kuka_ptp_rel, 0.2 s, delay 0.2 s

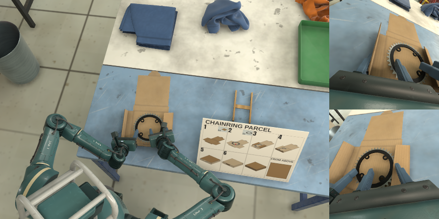R joints 69 35 -95 105 32 -42 -124, 517 -19 40, 56 47 -68, 61 -79 -5, 60. L joints 68 28 -111 116 6 -96 -56, 460 110 19, 81 18 -56, 30 -94 13, 61. Torso joints 373. Base. Camera 88 -315 1455, 35 20 -92, 39 -92 -5

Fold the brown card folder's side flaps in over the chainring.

R: PTP_REL {A1 -1.72, A2 0.62, A3 2.80, A4 2.14, A5 -4.53, A6 -6.14, A7 6.81}
L: PTP_REL {A1 0.05, A2 0.31, A3 -0.07, A4 0.17, A5 -0.08, A6 0.13, A7 0.00}
L: GRIP(60.1)
